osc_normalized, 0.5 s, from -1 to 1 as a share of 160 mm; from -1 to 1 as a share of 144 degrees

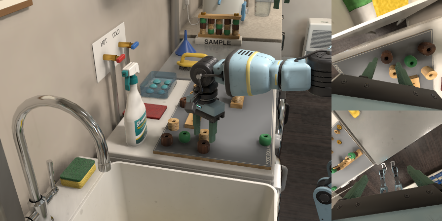R 428 -56 1173, 0 0 -100, 0 -100 0, 110. L 373 648 920, 0 -1 -100, 98 -19 0, 50. Base. Camera -92 1441 1509, 53 -69 -48, -80 -59 -3

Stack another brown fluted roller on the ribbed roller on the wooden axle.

[0.000, 0.000, 0.000, 0.000, 0.000, 0.000, -1.00, -0.004, 0.028, -0.035, 0.000, 0.000, 0.000, 0.09, 0.000, 0.000, 0.000]
